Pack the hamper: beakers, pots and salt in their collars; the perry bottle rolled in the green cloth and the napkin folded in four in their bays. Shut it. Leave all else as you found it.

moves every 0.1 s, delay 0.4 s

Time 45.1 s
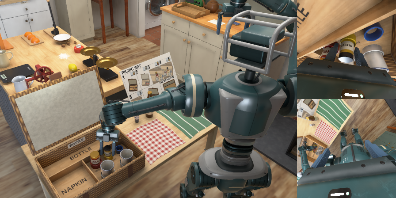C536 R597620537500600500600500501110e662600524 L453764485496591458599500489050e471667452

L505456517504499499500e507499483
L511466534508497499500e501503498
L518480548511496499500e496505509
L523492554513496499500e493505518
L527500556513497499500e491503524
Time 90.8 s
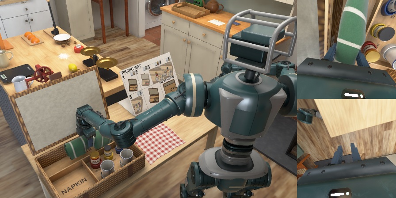C536 R618747587500600500439500579026e682675551 L426751496491599510563514424055e480679436

hold
L500499501
L499506504
L497514506
L497518505
L499518502
L501518500
L500519500
L500520500e500509505
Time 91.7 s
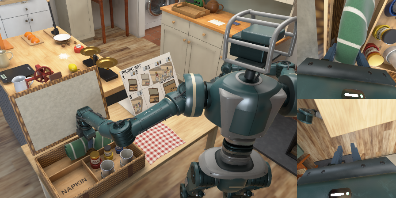C536 R618747587500600500439500579026e682675551 L425757498491599510563514424055e479680439

L500518500e500510505
L501510499
L501505499
hold
hold
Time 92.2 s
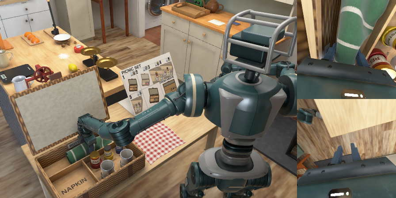C536 R618747587500600500439500579026e682675551 L425768498491599511563514424055e478684442

hold
hold
R499500500500500500510 L500506499500501500514
L500506499500501500513
hold
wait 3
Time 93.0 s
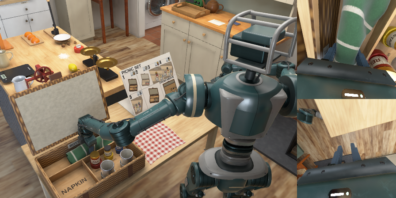C536 R618747587500600500439500579026e682675551 L426768498491599511563514423059e478684442

hold
hold
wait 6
R497502498500502500500 L500497500
R483508490500512500500 L502483498
R469515482500523500500 L503469497
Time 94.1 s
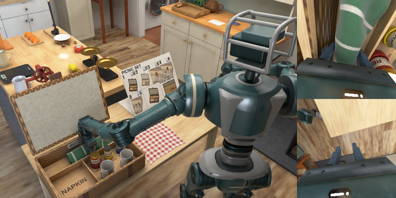C536 R618747587500600500439500579036e682675551 L426769498491599511563514423068e478685442

R461518477500529500500 L504461496
R458520475499531500500 L508459499e506488485
R460519477499530500500 L520466509500502499500e505492489
R467516481500525500500 L533475520499505499500e503493493
R482509489500514501500 L544484528498507499500e499495500
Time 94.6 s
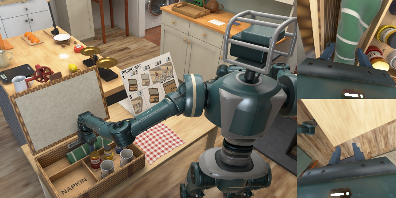C536 R609752582500600500460500591036e677678552 L426760497491599511563514423068e479682439

R495502496500505501500 L550491534499508498500e496497505
L552495536499509498500e492497511
L552497535498509499500e489497517
L553499535498509499500e486495523
L553502535499509498500e484493529
